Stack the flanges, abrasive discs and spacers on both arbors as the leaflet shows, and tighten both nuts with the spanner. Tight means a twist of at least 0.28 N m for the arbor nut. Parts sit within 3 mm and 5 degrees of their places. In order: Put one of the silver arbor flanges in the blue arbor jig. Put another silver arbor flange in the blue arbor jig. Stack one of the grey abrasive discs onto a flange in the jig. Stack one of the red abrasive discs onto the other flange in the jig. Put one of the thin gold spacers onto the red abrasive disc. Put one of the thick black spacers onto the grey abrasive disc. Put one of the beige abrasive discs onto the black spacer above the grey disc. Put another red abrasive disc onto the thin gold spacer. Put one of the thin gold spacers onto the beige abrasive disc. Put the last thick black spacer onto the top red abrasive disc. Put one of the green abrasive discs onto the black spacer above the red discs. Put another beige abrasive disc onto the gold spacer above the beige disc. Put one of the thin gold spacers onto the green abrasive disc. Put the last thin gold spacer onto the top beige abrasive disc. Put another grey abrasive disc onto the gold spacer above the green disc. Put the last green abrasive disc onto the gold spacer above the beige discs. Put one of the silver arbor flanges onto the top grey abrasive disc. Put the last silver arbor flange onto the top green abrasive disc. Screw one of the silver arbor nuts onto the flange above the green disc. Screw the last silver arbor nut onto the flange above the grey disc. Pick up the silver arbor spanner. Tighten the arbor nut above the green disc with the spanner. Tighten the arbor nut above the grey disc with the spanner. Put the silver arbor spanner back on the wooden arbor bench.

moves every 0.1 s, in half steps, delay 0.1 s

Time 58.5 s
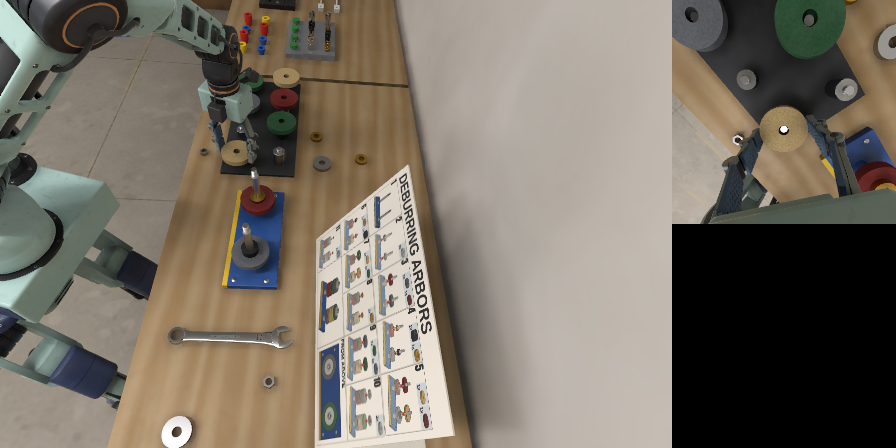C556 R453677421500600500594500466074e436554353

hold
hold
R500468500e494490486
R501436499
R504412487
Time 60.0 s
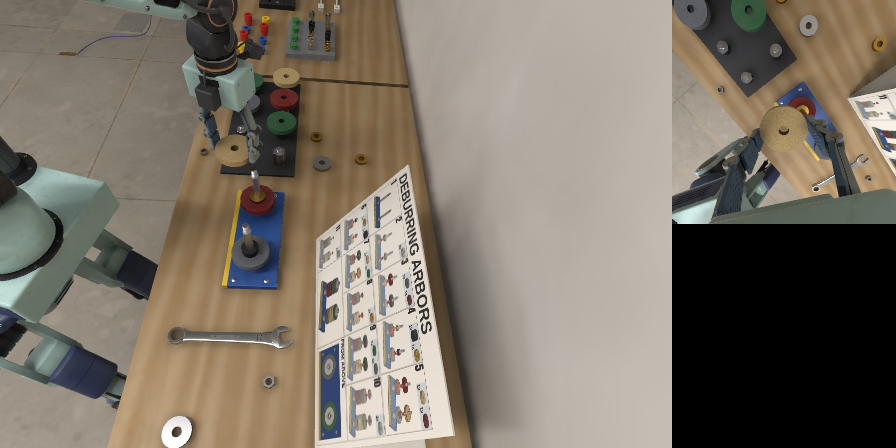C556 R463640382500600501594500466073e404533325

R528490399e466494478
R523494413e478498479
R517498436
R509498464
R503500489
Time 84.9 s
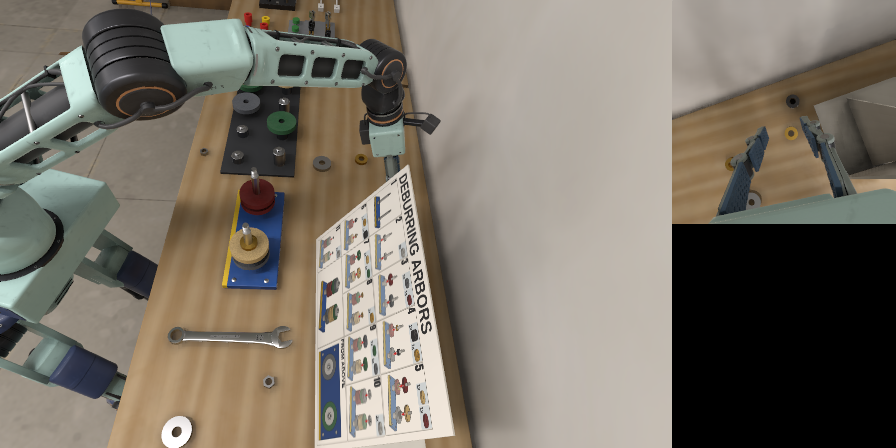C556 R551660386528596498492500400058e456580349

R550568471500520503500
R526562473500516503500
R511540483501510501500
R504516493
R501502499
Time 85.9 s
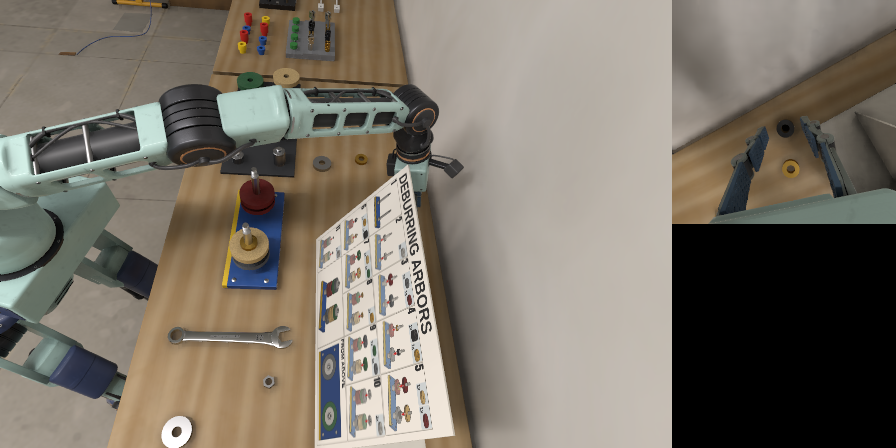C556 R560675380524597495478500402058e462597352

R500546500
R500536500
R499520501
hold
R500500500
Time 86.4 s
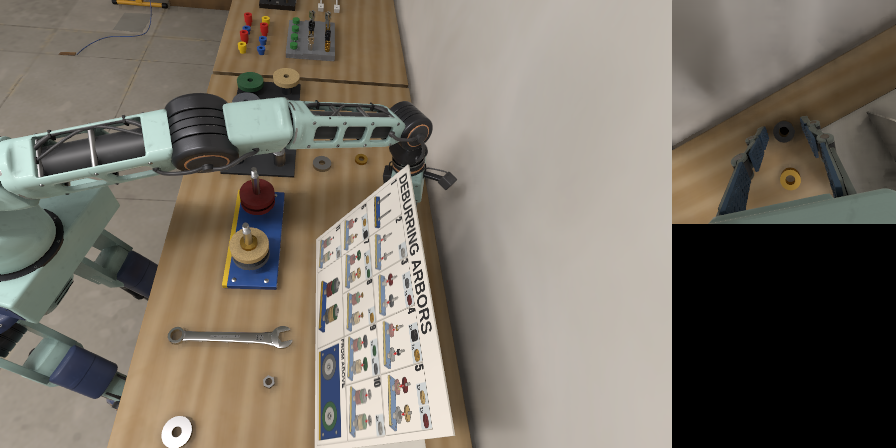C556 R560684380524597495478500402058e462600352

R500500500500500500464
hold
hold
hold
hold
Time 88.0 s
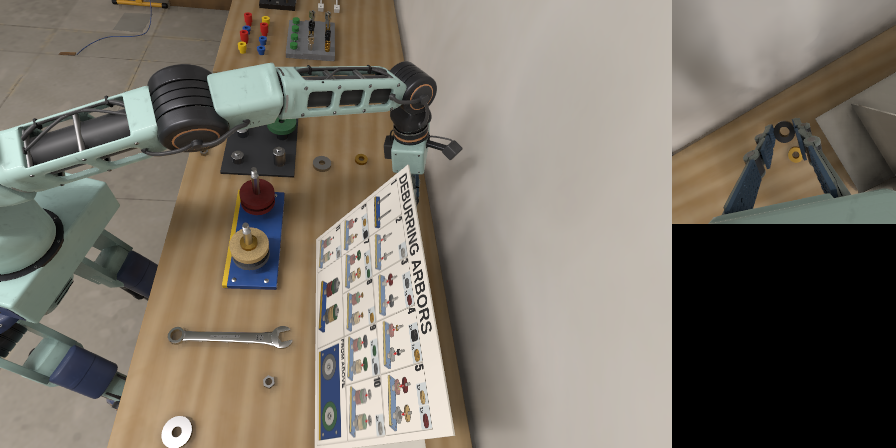C556 R555661385524597494475500403032e458587354

R439414508501506504500
R424424501501510504500
R411438497500512503500
R404450493499512501500
R399462486499512501500
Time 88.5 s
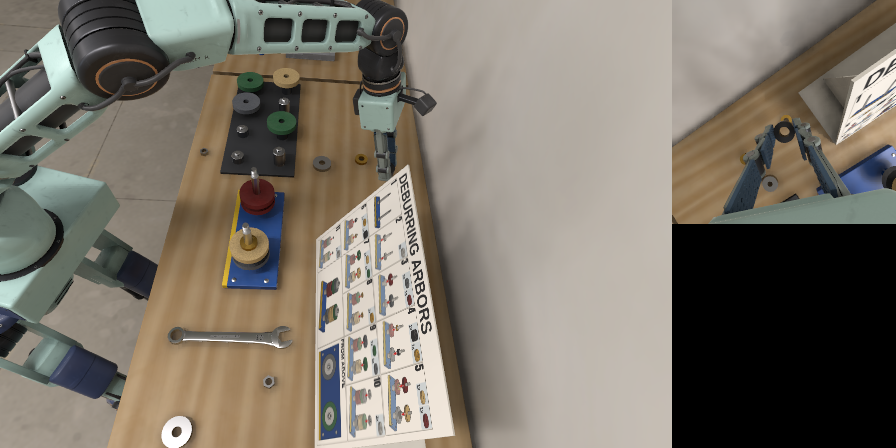C556 R534642386523597492466500406032e443560347

R395470482500512500500
R395478479501510501500
R394482481500508503500
R395486488499508504500
R391488495500508503500
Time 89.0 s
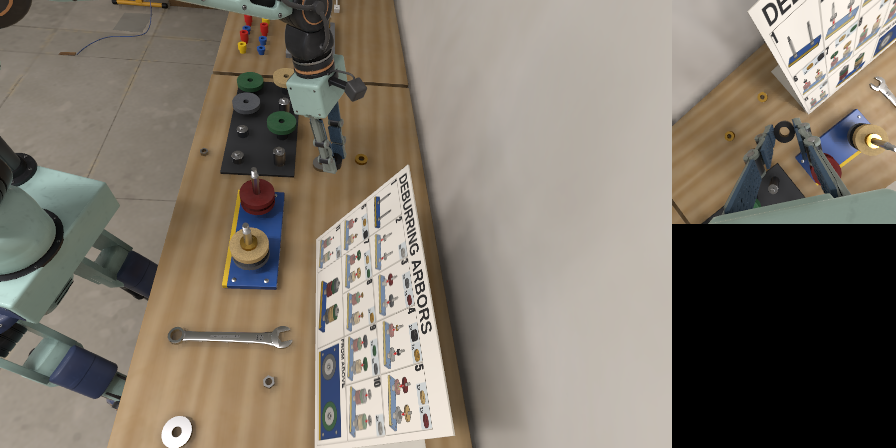C556 R505636382523597490458501409032e419540343

R391492500500506503500
R395498502500506503500
R411506503
R432510501
R463508501
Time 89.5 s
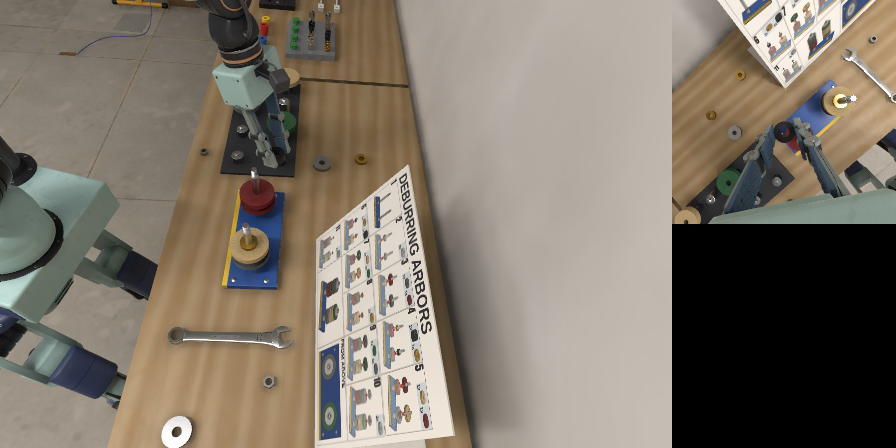C556 R479636382523597489454501411032e400532342

R489504500499502501500
hold
hold
hold
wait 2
R482502502
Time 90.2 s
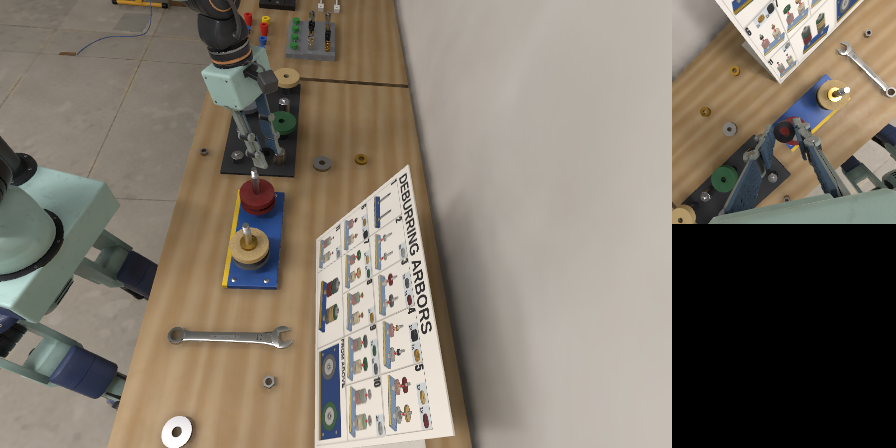C556 R478636382522597488454500411032e399531342

R465506502
R465516502
R475526500
R487534502
R494534500
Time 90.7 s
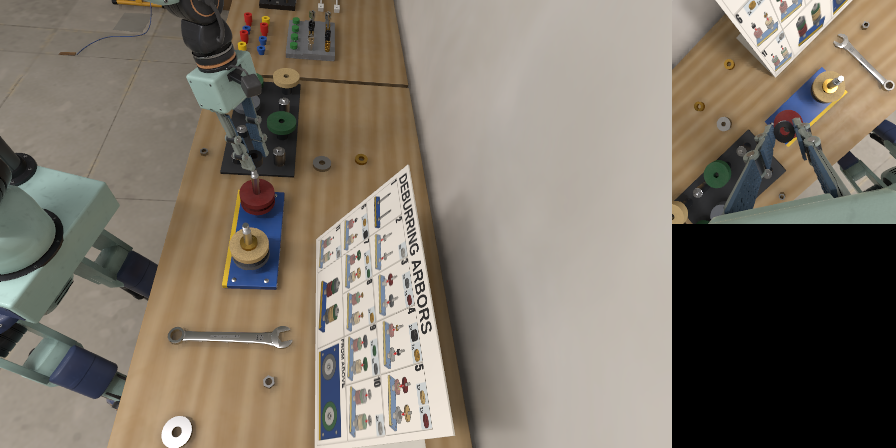C556 R471641382522597488453500411032e396531342

R500534500
R500536500
R500544500e528508500
R500552500
R499560504
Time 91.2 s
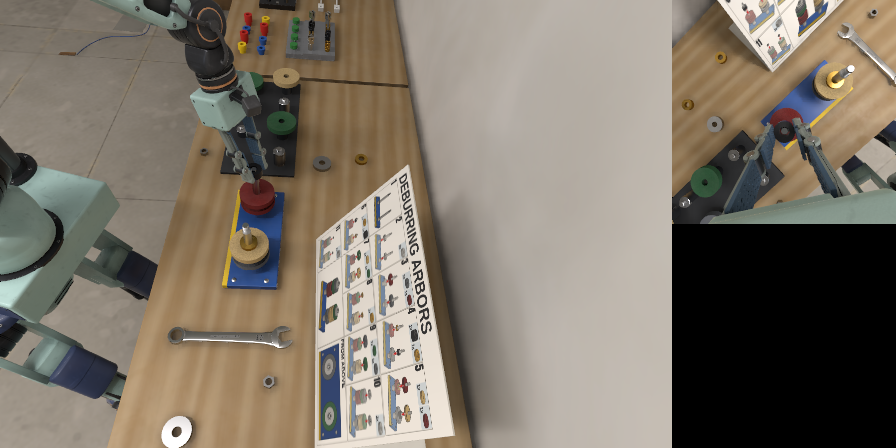C556 R471651382522597488453499412032e404533343

R497558503
R497540503
R497522503
R497510503
hold
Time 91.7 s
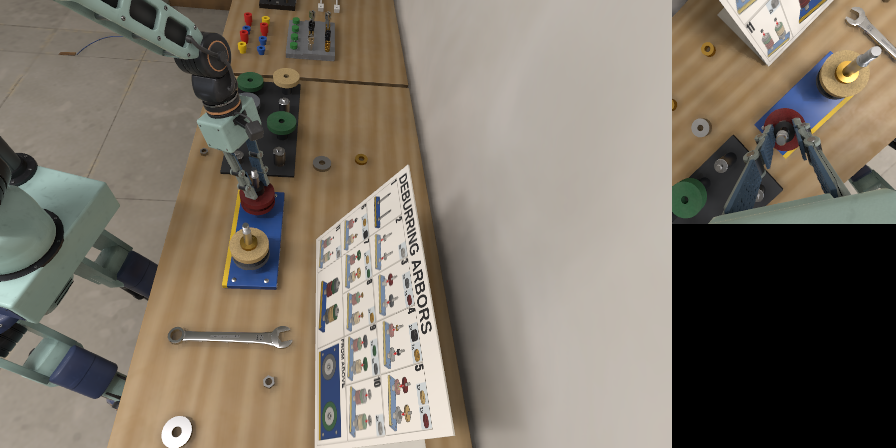C556 R471662382522597488453500412032e409535345

R497500503501498501500
hold
hold
R499500504500500500518
hold
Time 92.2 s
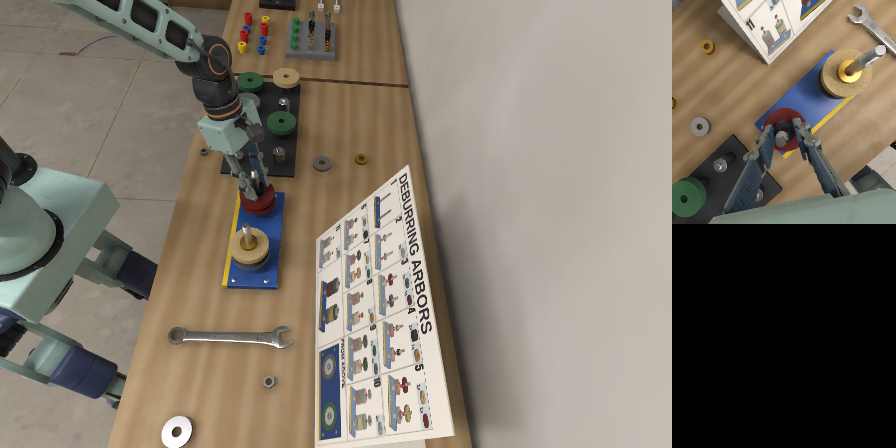C556 R471662382522597488454500411032e409535345

hold
hold
hold
hold
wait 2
R500472500
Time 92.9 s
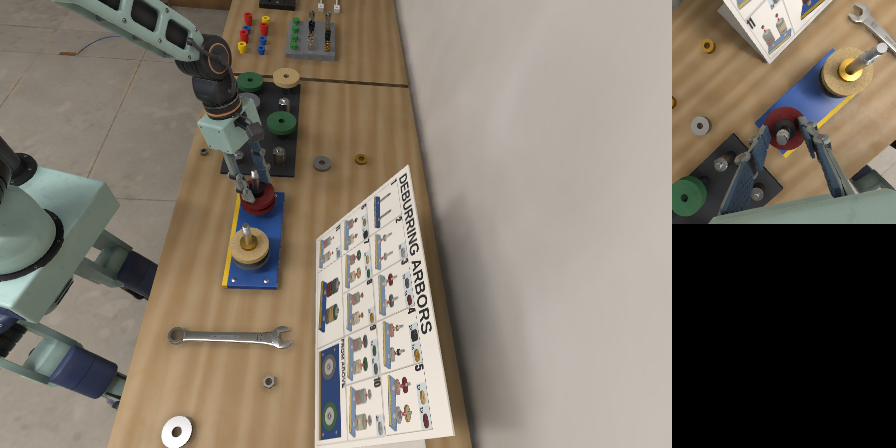C556 R471662382522597489454500411050e409535345

R500444500
R499418499501500504500
R501408504503500506500
R503418531504500507500
R505438564503500508500
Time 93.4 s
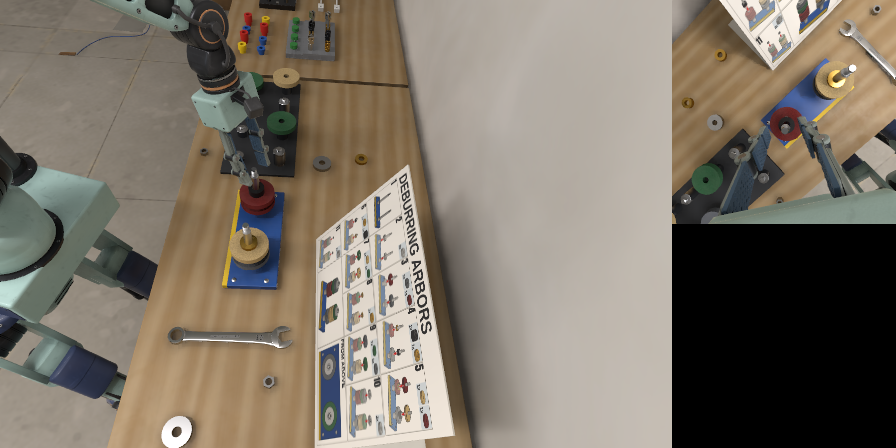C556 R471644383520598491454501411050e399531342

R510470588502500510500
R512494600504500510540
R512512603504500510540
R510520602504500507540
R509528600504500507540
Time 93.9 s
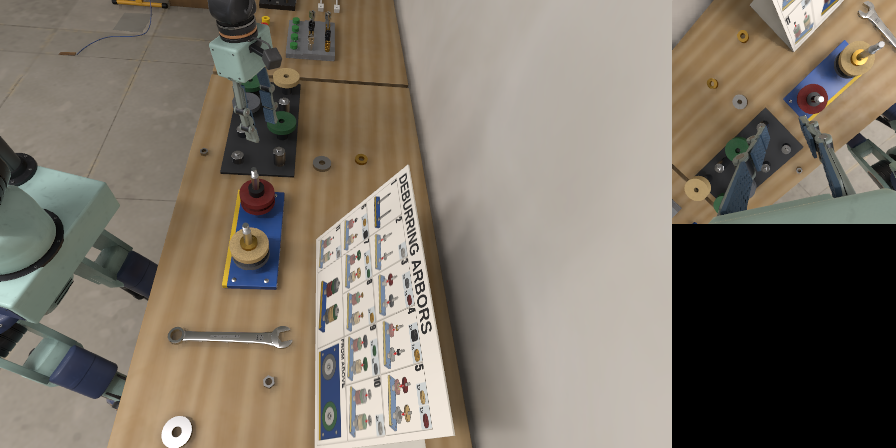C556 R474639408511599494454499411065e416539351

R509534597504500507528
R510542593504500507500e559554551
R509548592506500506500e555558553
R509556583506500506500
R507564573507500507500
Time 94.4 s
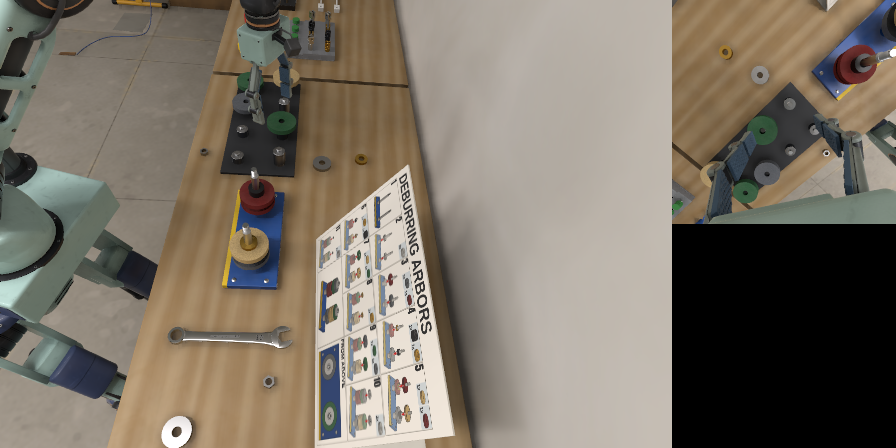C556 R477650434504600497454499411099e432555366

R507564551506500506500
R503556528
R502532513503500500500
hold
hold
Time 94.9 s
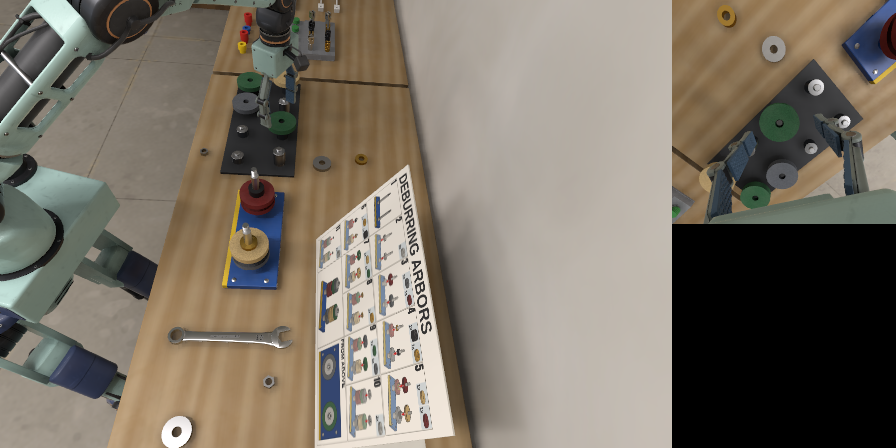C556 R478663444500600499454499411099e437564373

hold
hold
R503518503
R506536508
R504542507
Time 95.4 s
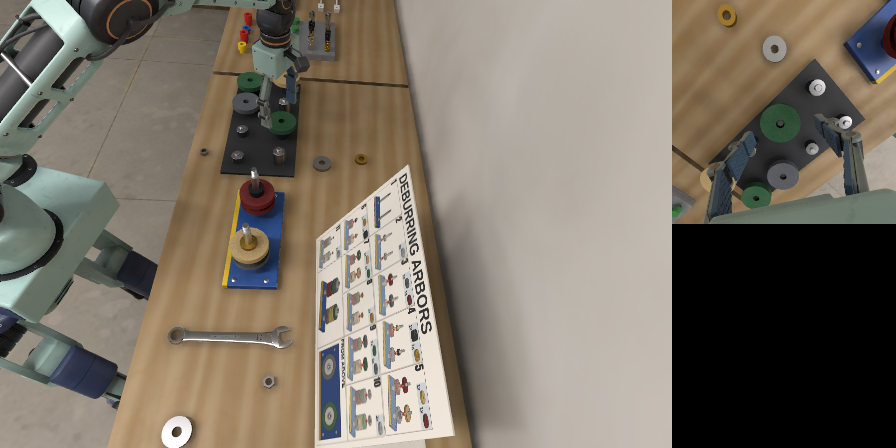C556 R478665444500600500454500411099e438565374

R501536504
R500520503
hold
hold
R500500500500500500464
hold
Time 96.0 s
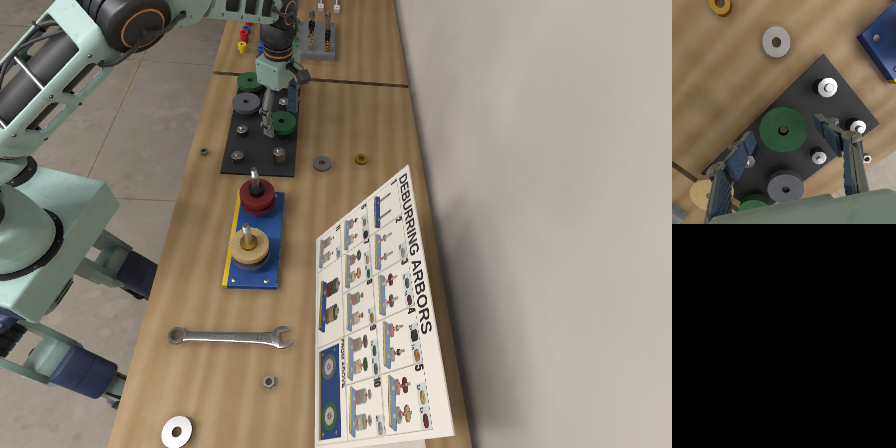C556 R479671445500600500454500411099e439568375

hold
hold
hold
hold
hold
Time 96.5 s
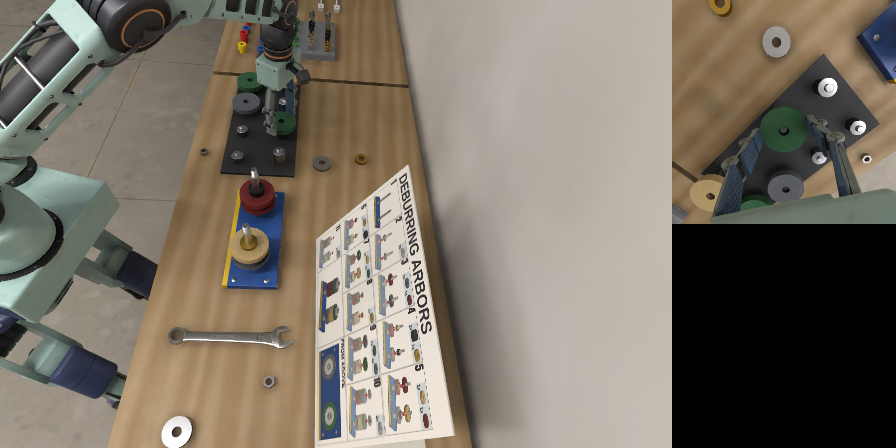C556 R479671445500600499454499411075e439568375

hold
hold
hold
R500474500
R500446497500498500500
R500424483501494499500
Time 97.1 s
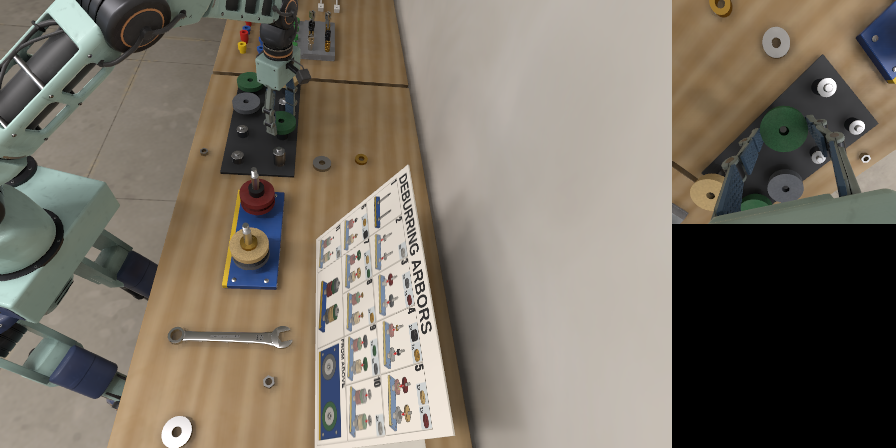C556 R479668445500600499454500411074e437565374

R501418467500490500500
R500422445499488501500e486454445
R499436429499488501500
R501448415499488501500
R498456410499488501500
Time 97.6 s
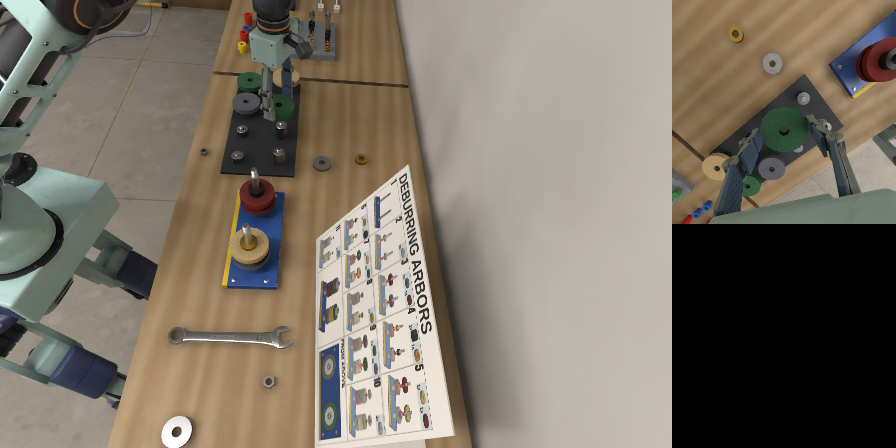C556 R478648432501600500463501407074e431551359

R501466407499488501500
R500470405499488501500
R500474402499488501500
R500478405499488501500
R500484419499490501500
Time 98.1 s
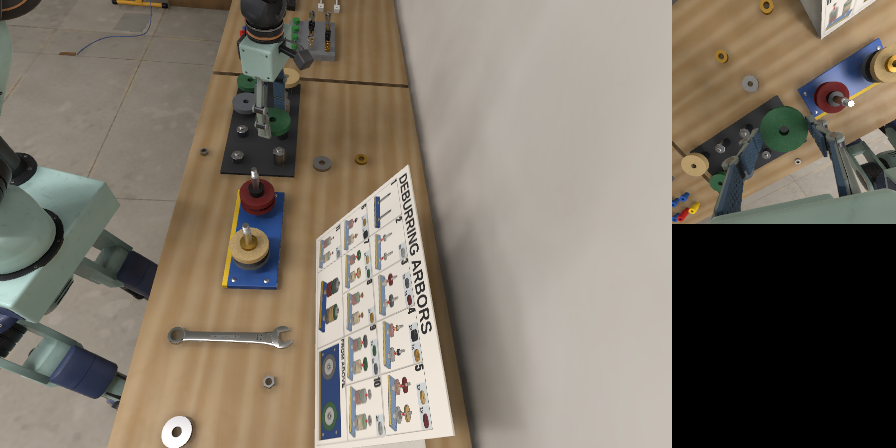C556 R478639406501600501474501403074e420540343

R500490439499492501500
R501496467
hold
hold
hold
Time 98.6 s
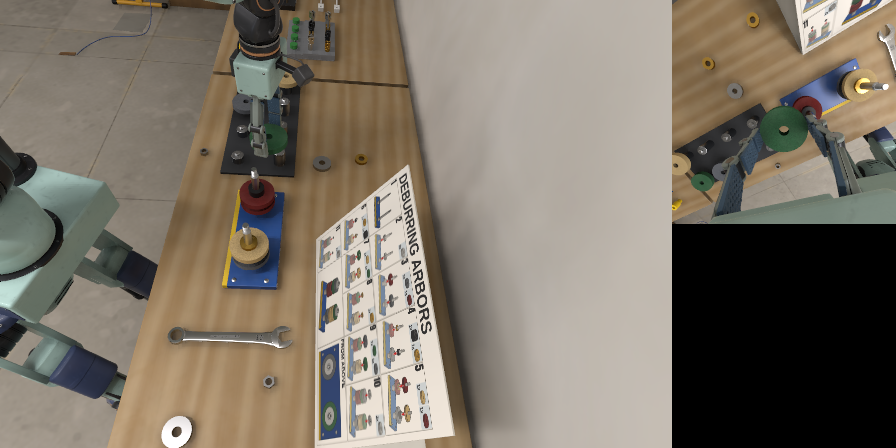C556 R478637395500600500479500402074e417538340

hold
hold
hold
R491500480
R481502462
R477502452
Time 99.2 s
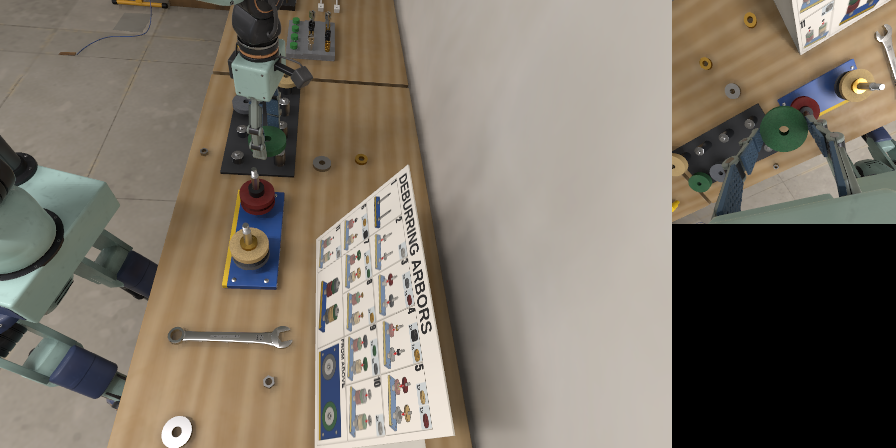C556 R475638390500600501479501402074e413536338

R478506451
R481516456e477490483
R484524468
R491532483
R497536494
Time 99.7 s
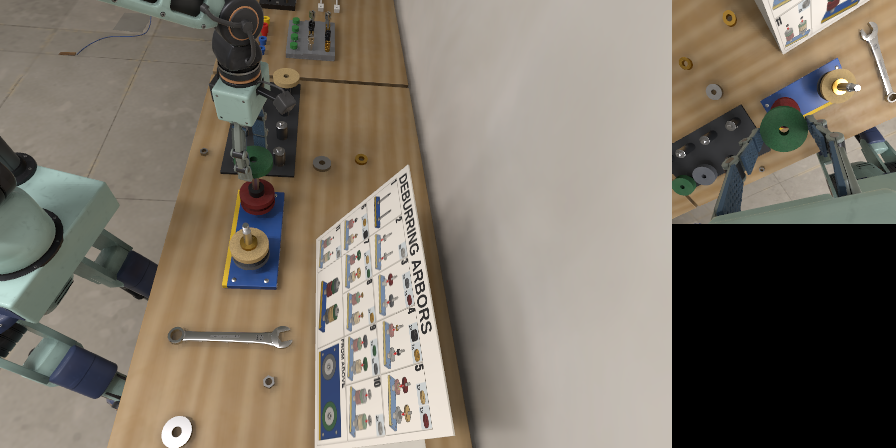C556 R471643382500600500479500402074e408534335

R500538500
R500540500
R500548500
R500556500
R499546499
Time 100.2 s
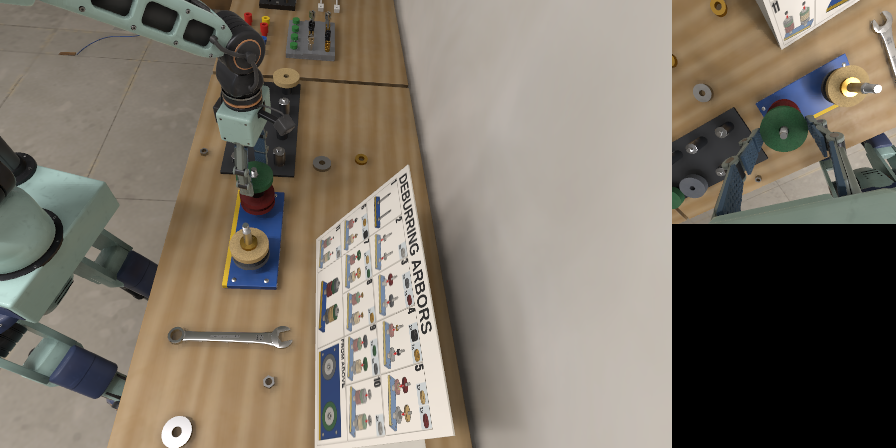C556 R471655382500600500479500402074e415537335

R499528499
R499512499
hold
hold
R499502499500500500517
hold
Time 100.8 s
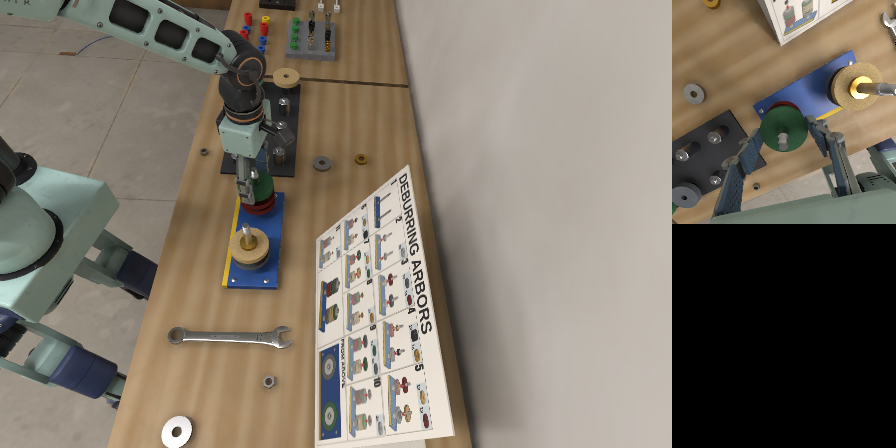C556 R471659382500600500478500402074e416538335

hold
hold
hold
hold
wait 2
R501470501
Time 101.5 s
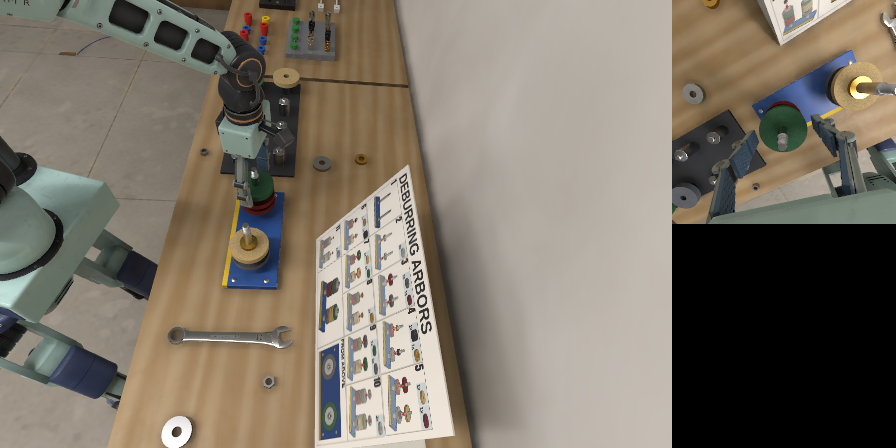C556 R471659382500600500478500402091e417538335

R502440510499496499500
R502424532499486496500
R501426559499476496500
R503440581499472496500
R505458596500470494500
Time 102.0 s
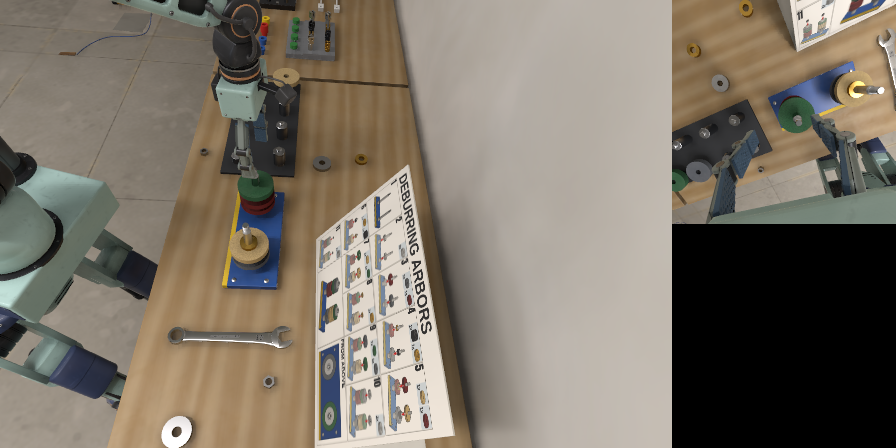C556 R472641393504600500494500400091e411535338

R505472605500470494500e540522528
R505482607500470494500
R506490606503472494500
R505496607503472494500
R505500607503470494500
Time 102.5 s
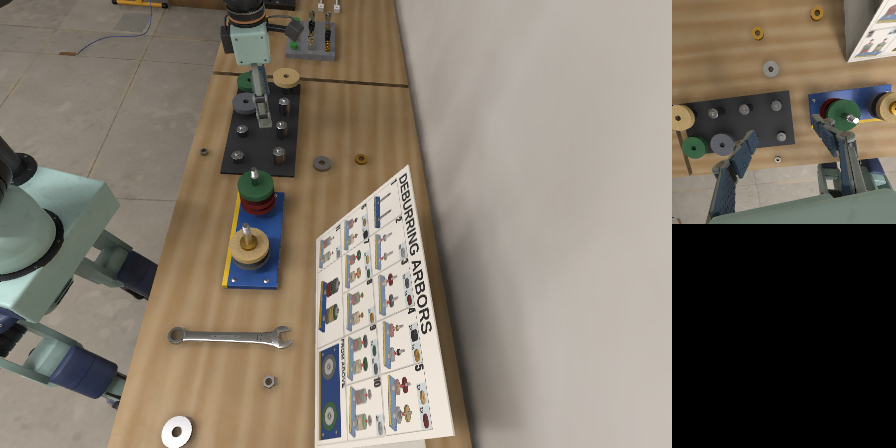C556 R473636422508600501522499402091e423543349

R505504607504470493508
R505510607504472493500
R505512607504472493500
R505518607504470493500
R505520605504470493500e524556565
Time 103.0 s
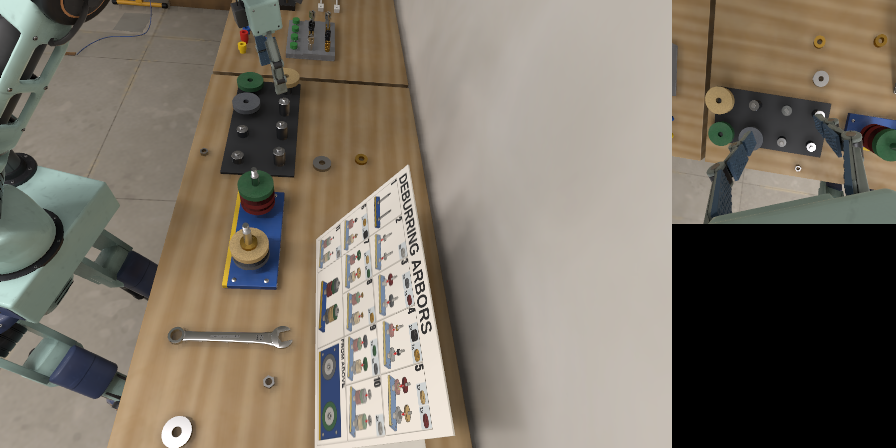C556 R475639451512599506548499412099e432555368

R506526603506472494500
R506530603507472493500
R505536602507470493500
R505542599507470493500
R506554592506472494500
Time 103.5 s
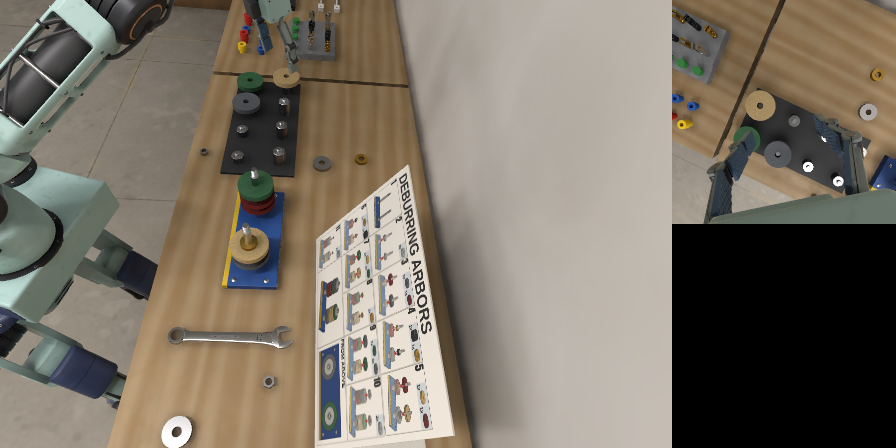C556 R476648479514598514570500429099e434575388

R504562582506472494500
R502564558507478496500
R503556534507484496500
R506530514
R501510504501496499500
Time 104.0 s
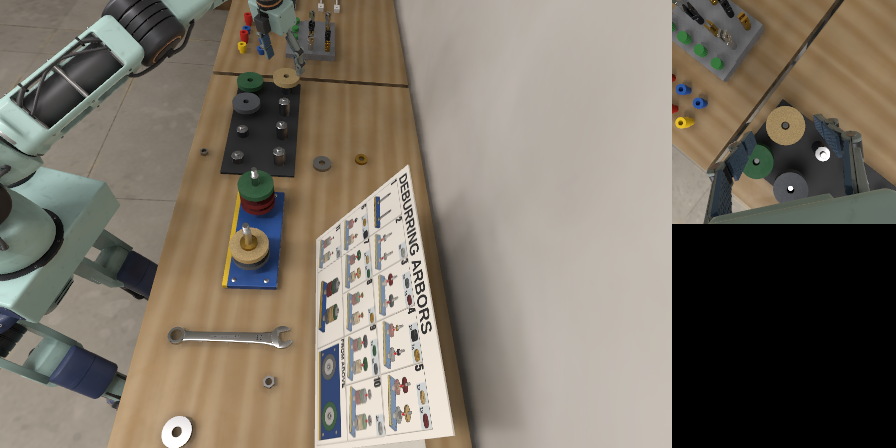C556 R477663493514597520582500442099e434589398

hold
hold
hold
R503518500
R503538500
R503544500
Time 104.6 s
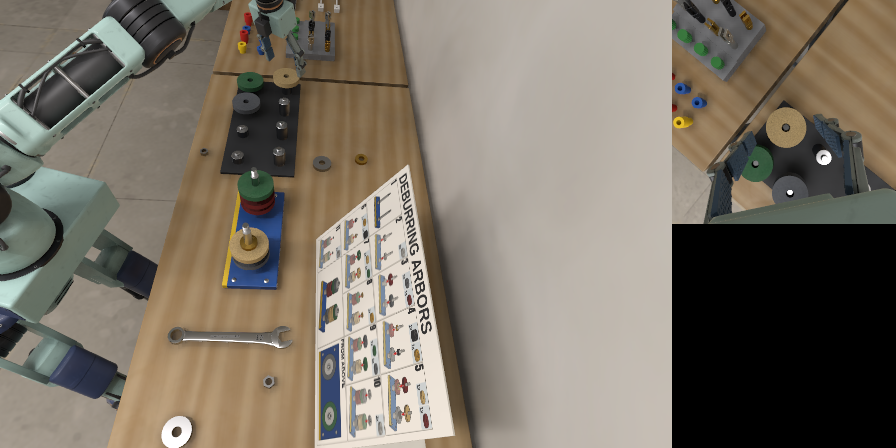C556 R477665493514597520582500443099e434591398

R500534500
R500520500
hold
hold
R500498500500500500464
